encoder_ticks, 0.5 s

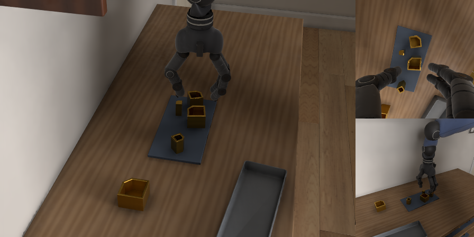R joints 127 45 -128 120 -69 17 -24, 660 -278 113, -1 1 -100, -100 -7 0, 63, tips 0 -43 177, 15 42 178, -15 42 178. Torso joints 530. Camera 635 784 833, 6 -79 -61, -100 -8 1
3492,2558,594,3414,1268,2241,1773,63,0,-43,177,15,42,178,-15,42,178,530

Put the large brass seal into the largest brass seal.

3481,2557,592,3417,1273,2221,1772,63,0,-44,177,15,42,178,-15,42,178,530
